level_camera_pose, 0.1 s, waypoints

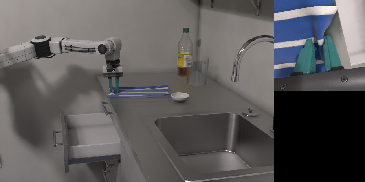R -110 529 1775, 3 100 0, -100 3 -6, 19. Camera 1452, 0 29 96, 100 0 0
R473632694503600500400503494019

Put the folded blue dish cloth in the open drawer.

R473633694502600500400502494018
